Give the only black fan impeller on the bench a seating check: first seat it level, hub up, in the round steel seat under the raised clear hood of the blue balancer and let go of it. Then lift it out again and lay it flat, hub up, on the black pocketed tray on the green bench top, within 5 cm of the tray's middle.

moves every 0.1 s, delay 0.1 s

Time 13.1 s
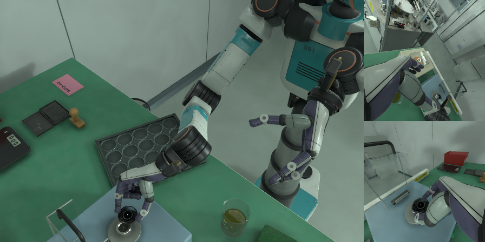C547 R466678342473572436407498537022t517515622i515571623m507533576r492530569l483531561e516676438 L540623345406532491477455587093t515510622i521397619m504395623r487394619l472399598e639577326

R497507496r500500496
R500507499t501508499i501492499m500500497r500500496
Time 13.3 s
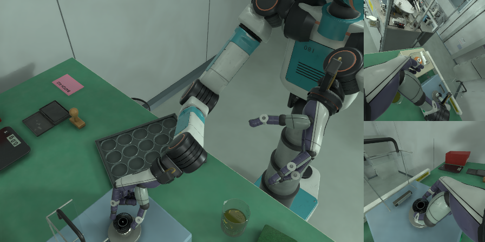C547 R464679340473572436407498537022t517514622i515570623m507533574r492529567l483531560e515674437 L539623345406532491477455587093t515510622i521397619m504395623r487394619l472399598e639577326

R501505500t500505499i500495499m500501500r500500498l501500501
R501503501i500496499m500501503r500500501l501500503
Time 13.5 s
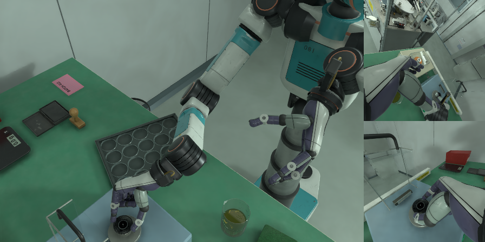C547 R464681339473572435407498537022t517514622i515569623m507532572r492529565l483531558e515674437 L539623345406532491477455587093t515510622i521397619m504395623r487394619l472399598e639577326

Rt500506499m500501505r499500503l501500504
R500500500l501500504
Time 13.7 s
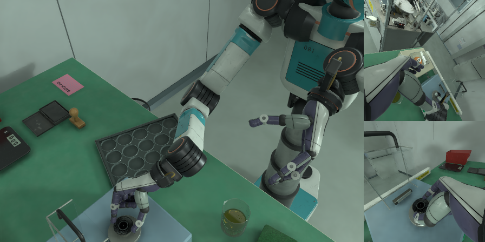C547 R464682339473572435407498536023t517514622i515570623m507533573r492529566l483531558e515675437 L539623345406532491477455587093t515510622i521397619m504395623r487394619l472399598e639577325

hold
Rt500506499i501493500m500500502
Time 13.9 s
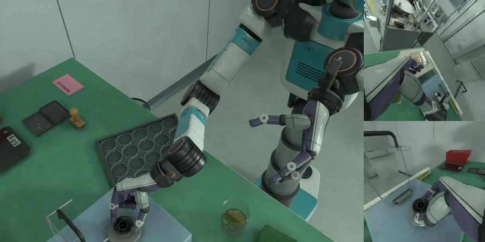C547 R464682339473572435407498536023t517514622i515571623m507534576r492529568l483531561e515675437 L540623345406532491477455587093t515510622i521397619m504395623r487394619l472399598e639577326

Rt500507499i501492500m499500500
R500499501t500508499i501490499m500499499r500500498l501501500
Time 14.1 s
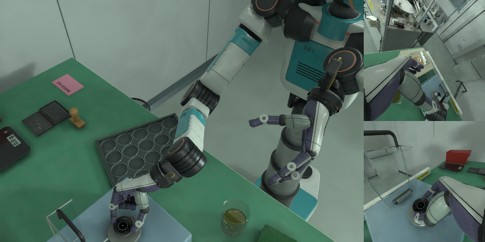C547 R464682339473572435407498536023t517514622i515571623m507534577r492529569l483530561e515675437 L539623345406532491477455587093t515510622i521397619m504395623r487394619l472399598e639577325

Rt500505499i501494499
Rm500500501r500500499l501501501
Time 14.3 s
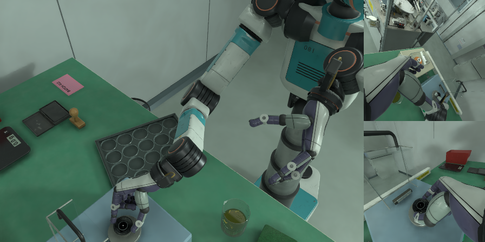C547 R464682339473572435407498536022t517514622i515570623m507533577r492529569l483531561e515675437 L540623345406532491477455587093t515510622i521397619m504395623r487394619l472399598e639577325

Rl501500502
Rr500500501
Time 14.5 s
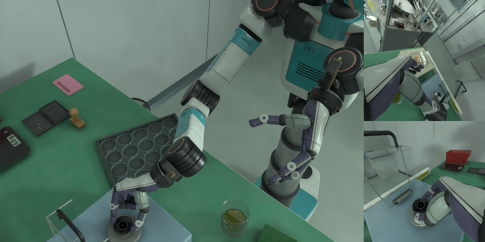C547 R464682339473572435407498536022t517514622i515571623m507533576r492529569l483531561e515675437 L540623345406532491477455587093t515510622i521397619m504395623r487394619l472399598e639577326

hold
Rt500504500i500495500l500500501
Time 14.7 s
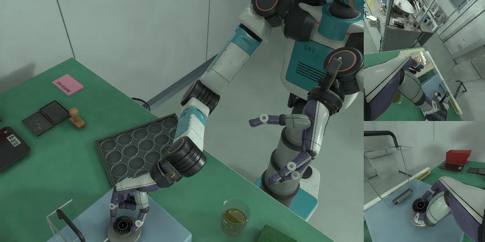C547 R464682339473572435407498536023t517514622i515571623m507533577r492529569l483531562e515675437 L540623345406532492477455587093t515510622i521397619m504395623r487394619l472399598e639577326

Rt500501500i500498500r500500499
Rt500499500i500501500l500500499
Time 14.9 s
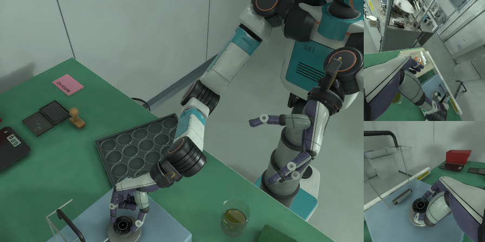C547 R464682339473572435407498536023t517514622i515571623m507533577r492529570l483531562e515675437 L540623345406532492477455587093t515510622i521397619m504395623r487394619l472399598e639577326

hold
Rt500499500i500501500
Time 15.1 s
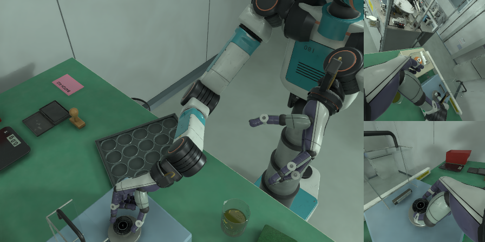C547 R464682339473572435407498537024t517513622i515571623m507533577r492529570l482531562e515675437 L540623345406532492477455587093t515510622i521397619m504395623r487394619l472399598e639577326

Rt500499500i500501500
Rt500497500i500503500
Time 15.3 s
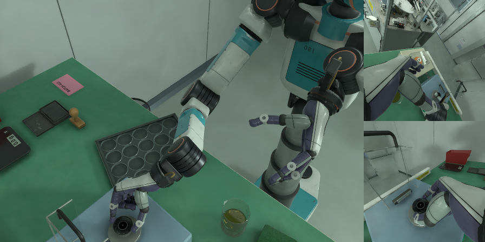C547 R464682339473572435407498537025t517513622i515572623m507533578r492529569l482531561e515675437 L540623345406532492477455587093t515510622i521397619m504395623r487394619l472399598e639577326

Rt499494500i500509500m500501503r500500502l500501502
Rt499492500i500513500r500501503
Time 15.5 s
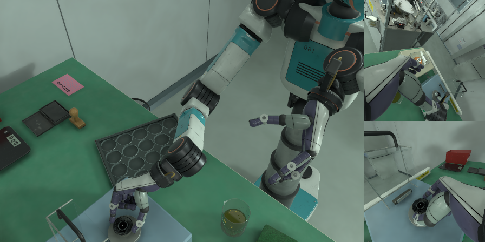C547 R464682339473572435407498537026t517512622i515573623m507533578r492529569l482531561e515675437 L540623345406532492477455587093t515510622i521397619m504395623r487394619l472399598e639577326

Rt498492500i500513499m500501503l500500502
Rt499496499i500509499m500501503r499501503l500500506
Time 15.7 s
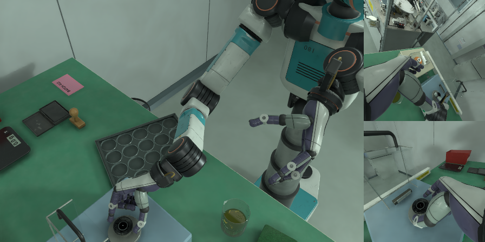C547 R464682339473572435407498537035t516507622i515580623m507534580r492529571l482531562e515675437 L540623345406532492477455587093t515510622i521397619m504395623r487394619l472399598e639577326

Rt499500499m500501503r499501506l500501507
Rt499502500m499502506r499501503l500501502
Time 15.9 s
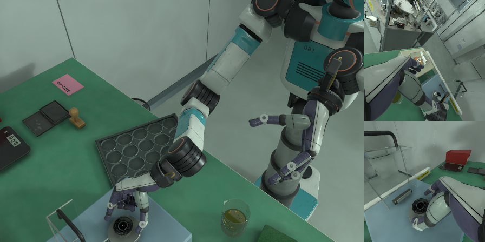C547 R464682339473572435407498537043t516503622i515587622m507535581r492530573l482531564e515675437 L540623345406532492477455587093t515510622i521397619m504395623r487394619l472399598e639577326

Rt500502500r500501503l500501502
Rl500501502
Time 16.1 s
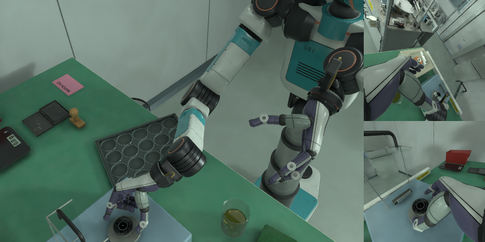C547 R464682339473572435407498537043t515504622i515589622m507535584r491531577l482532568e515675437 L540623345406532492477455587093t515510622i521397619m504395623r487394619l472399598e639577326

Rt500501500l500501503
hold
hold
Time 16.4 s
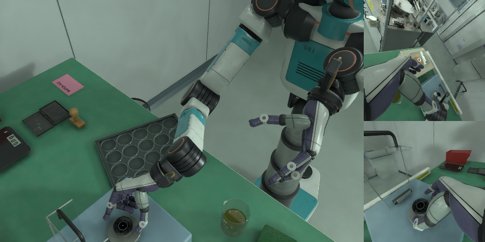C547 R464682339473572435407498536042t515505622i515589622m506536587r491532578l482533570e515675437 L540623345406532492477455587093t515510622i521397619m504395623r487394619l472399598e639577326

hold
hold
R500500500
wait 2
R501501499i500499500
R502502498t500501500i500498500
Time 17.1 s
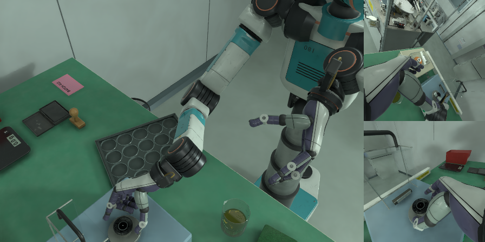C547 R464682339473572435407498536042t515505622i515589622m506536587r491532578l482533570e515675437 L540623345406532491477455587093t515510622i521397619m504395623r487394619l472399598e639577326

R502502499t500506500i500493501m500499497r500499497l501499499
Rt500502500i500497500m501500500r500499500l500500501
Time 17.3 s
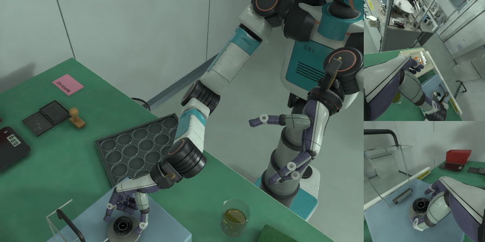C547 R464682339473571435407498536042t515505622i515588622m506536587r491532578l482533570e516675436 L540623345406532491477455587093t515510622i521397619m504395623r487394619l472399598e639577325

Rt500504500i500495500
Rt500506500i500494500m500500502r500500501 L500499501
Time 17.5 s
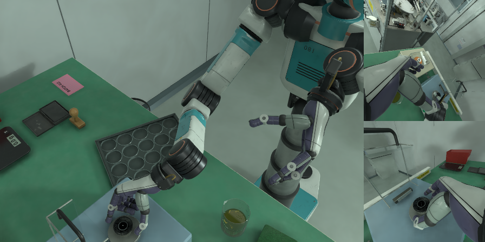C547 R464683339473572435407498536036t515509622i515584623m506536585r491531577l482532569e516675436 L539623345406532491477455587093t515510622i521397619m504395623r487394619l472399598e639577325

Rt500509500i500490500
Rt500508500i500489500
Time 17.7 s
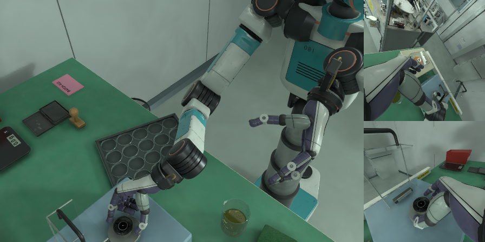C547 R464683339473571435407498536034t515510622i515582623m507536587r491531578l482532570e516675436 L539623345406532491477455587093t515510622i521397619m504395623r487394619l472399598e639577326

Rt500507500i500494500
Rt500495500i500496500
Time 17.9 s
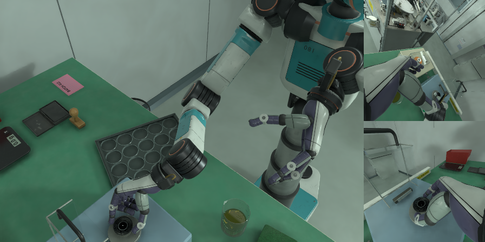C547 R464683339473572435407498536025t515516622i515575623m506536587r491531579l482532570e516675437 L539623345406532491477455587093t515510622i521397619m504395623r487394619l472399598e639577326

Rt500498500m500500499r500500499l501500500
Rt500504499i500493499m500499497r500499496l501499497
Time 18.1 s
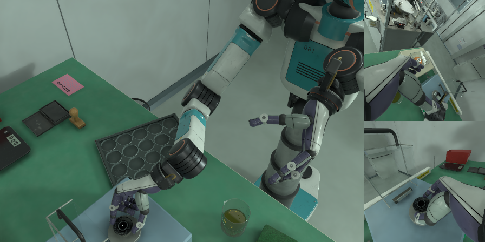C547 R464683339473572435407498536024t515516622i515574623m506536587r491531579l482532570e516675437 L539623345406532491477455587093t515510622i521397619m504395623r487394619l472399598e639577326

Rt501507499i501492499m500498496l502499496
R501499500t501509499i501490499m500498496r500499496
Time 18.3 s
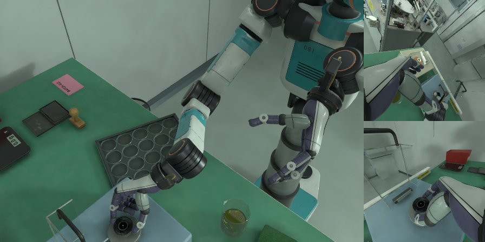C547 R464683339473572435407498537025t515514622i515573623m506536586r492531578l482532570e516675437 L539623345406532491477455587093t515510622i521397619m504395623r487394619l472399598e639577326

Ri501490499m500498496r500499496l502500496
Rt500508499m500498496r500499496l501499496
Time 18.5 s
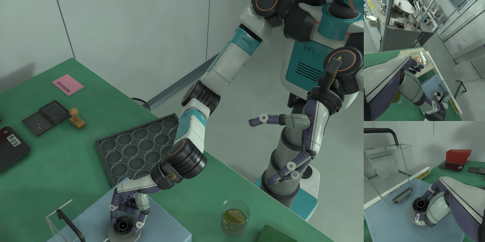C547 R464683339473572435407498537023t515516622i516572623m506534584r492530575l483531567e516675437 L539623345406532491477455587093t515510622i521397619m504395623r487394619l472399598e639577326

Rm500499496r500499496l501499496
Rm500499496r500499496l501499496
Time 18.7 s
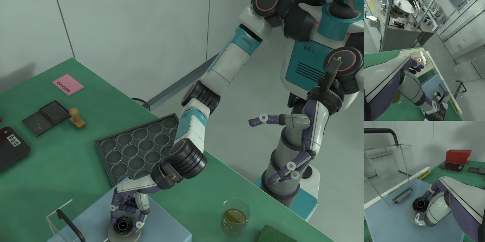C547 R464683339473572435407498537022t515516622i515572623m506533581r492530573l483531564e516675437 L539623345406532491477455587093t515510622i521397619m504395623r487394619l472399598e639577326

Rm501499496r500499496l501500496
Rm501499496r500499496
R501498501m500499496r500499496l500500498
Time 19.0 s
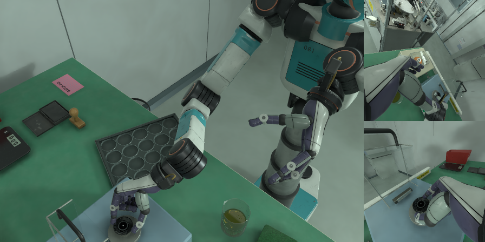C547 R464683339473572435407498537021t515516622i515572623m507533578r492529570l484530560e516675437 L539623345406532491477455587093t515510622i521397619m504395623r487394619l472399598e639577326

R501492503m500499496r500500496l500500498
R502485509
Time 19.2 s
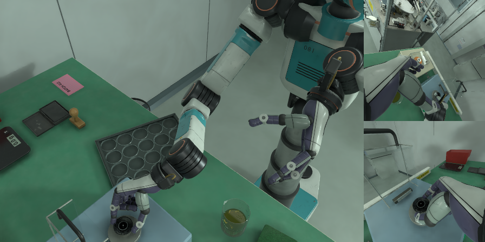C547 R464682339473571435407498536021t515516622i515572623m507532575r492528568l484530559e516675437 L539623345406532491477455587093t515510622i521397619m504395623r487394619l472399598e639577326

R504483524500501500500t501508499m500500497r500500497l500501499
R507487539500503500500e494509529
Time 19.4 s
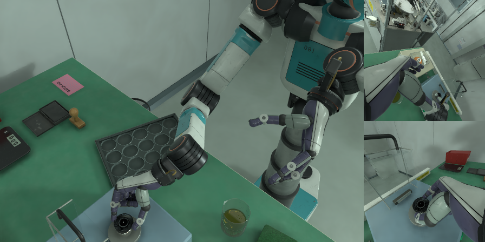C547 R465679341473571435407498536021t515515622i515571623m507531573r492528566l483530557e515675437 L539623345406532491477455587093t515510622i521397619m504395623r487394619l472399598e639577326

R508495548500504500500e496512537
R509503552500505500500m500501498r500501498e500514540
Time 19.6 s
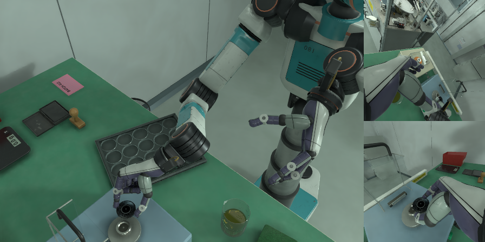C547 R466676349472571436408498538021t515515622i515571623m507532572r492528565l483531557e514677444 L539623345406532492477455587093t515510622i521397619m504395623r487394619l472399598e639577326

R509509552500506500500e504515542
R509512552500507500500e506514542
